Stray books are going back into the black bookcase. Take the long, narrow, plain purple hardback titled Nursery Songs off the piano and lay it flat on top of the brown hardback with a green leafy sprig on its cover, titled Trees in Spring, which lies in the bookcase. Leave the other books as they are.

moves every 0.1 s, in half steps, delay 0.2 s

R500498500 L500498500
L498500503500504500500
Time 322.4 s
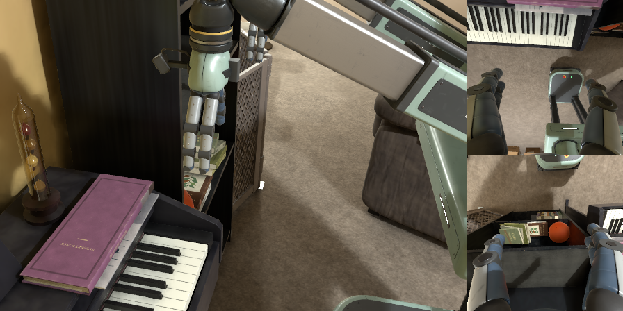C532 R519595531500600501478501402126t500425646i512574647m488574647e542544527 L493592410499600498520502598126t500575645i512426647m488426647e516541412

L496504507498510499500
L493510512494522499500
L490514517492532498500
L486520520490538497500
L482522522490540497500
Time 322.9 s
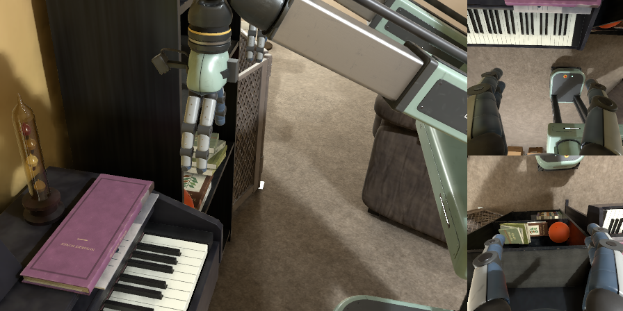C532 R519595531500600501478501402126t500425646i512574647m488574647e542544527 L493592411499600497525503597126t500575645i512426647m488426647e516541413

L479524523490542497500
L479522523490542497500
L479522523490542497500
L479520523489542498500
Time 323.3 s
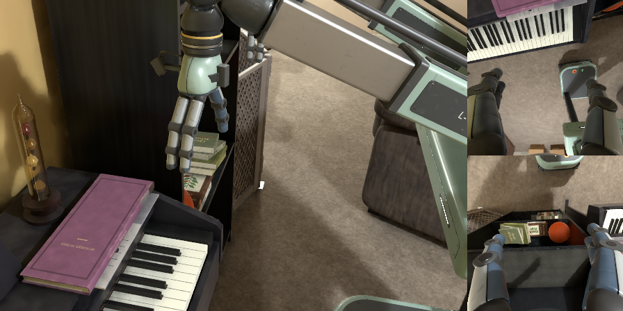C532 R519595531500600501478501402126t500425646i512574647m488574647e542544527 L490596414500600492546507589126t500575645i512426647m488426647e513544419

L482520522489542498500
L482520522490544497500
L483522520490542497500
L482524522490542497500
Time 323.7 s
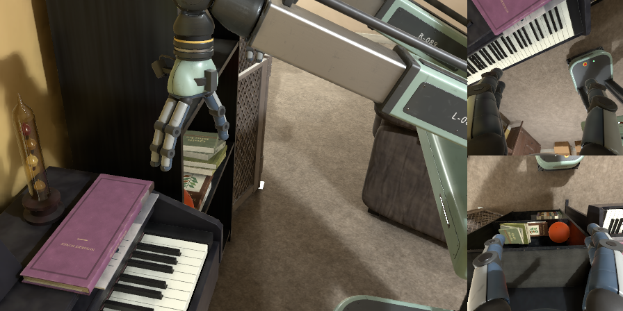C532 R519595531500600501478501402126t500425646i512574647m488574647e542544527 L486600418499599486566511575126t500575645i512426647m488426647e510548425

L482524522490542497500
L483524520489542498500
L483524520489542498500
L485524521489542498500
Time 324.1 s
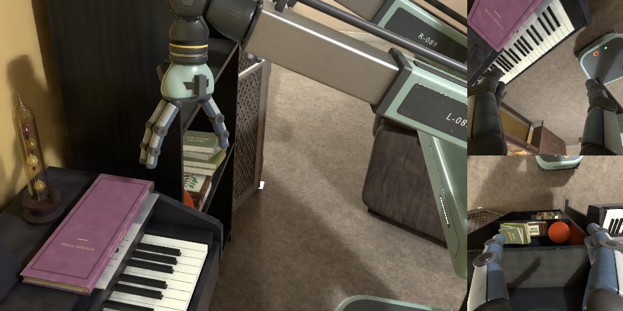C532 R519595531500600501478501402126t500425646i512574647m488574647e542544527 L483604421497598481582513556126t500575645i512426647m488426647e508551430

L484524523490544497500
L483522525490544497500
L481522524490542497500
L481520524490542497500
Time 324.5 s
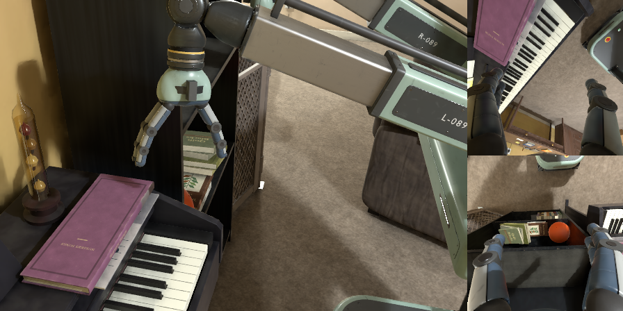C532 R519595531500600501478501402126t500425646i512574647m488574647e542544527 L481608424493597477593515534126t500575645i512426647m488426647e507556436

L480522521490542497500
L481522524490542497500
L480524521490542497500
L480524521489542498500
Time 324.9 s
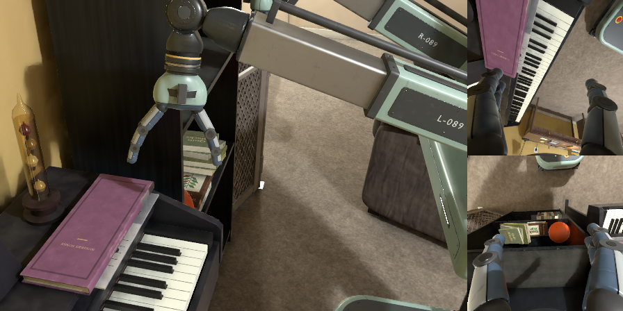C532 R519595531500600501478501402126t500425646i512574647m488574647e542544527 L477611428489596474599514510126t500575645i512426647m488426647e507559441

L482524522489542498500
L484524523489542498500
L484524523490542497500
L481522524490544497500
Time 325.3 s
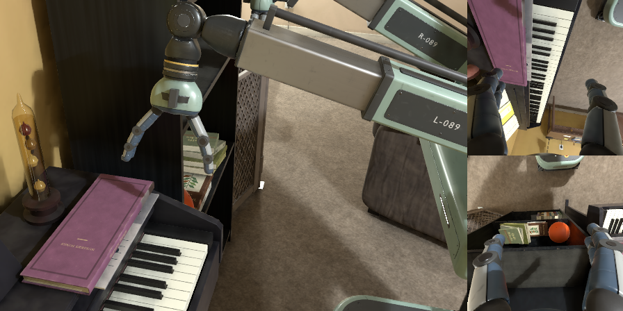C532 R519595531500600501478501402126t500425646i512574647m488574647e542544527 L474616432484594471598512485126t500575645i512426647m488426647e506564445

L481522524490544497500
L482522522490542497500
L483522520490542497500
L483522520490542497500
